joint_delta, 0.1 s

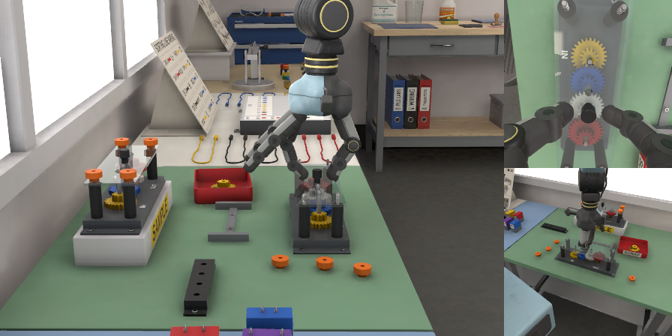R joints 9 34 21 129 -33 21 24, 554 82 107, 2 1 -100, 96 28 2, 32, tips 0 -29 176, 30 124 158, 0 26 177, -30 124 157. Torso joints 566. Base. Camera 284 1317 462, 29 -92 -27, -95 -30 -1

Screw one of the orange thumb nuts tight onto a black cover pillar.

R504495505500504505497501t500499500i500500500m500500500r500501499 B500500500
